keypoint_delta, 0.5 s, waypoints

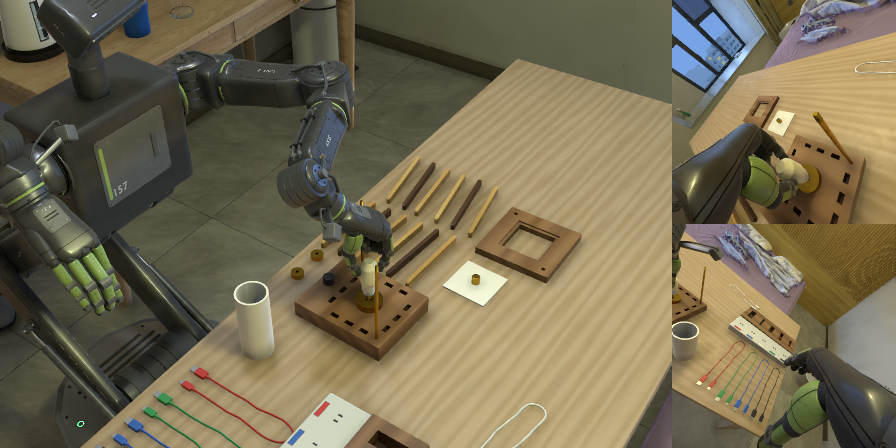R -377 821 879, 0 100 0, 80 0 -60, 96, tips 15 -12 123, 21 106 124, 4 106 125, -13 107 122, -28 104 102. L 28 1003 1091, 0 100 0, -96 0 -28, 14, tips 15 -26 124, 16 -66 126, 7 -45 63, -10 -42 56, -22 -42 51. Base. Camera 1128, -2 64 77, 100 3 0

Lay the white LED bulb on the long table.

R500500500 L503415504514500504486500496t502483495i502518495m500500500r500500501l500500500 B500500500
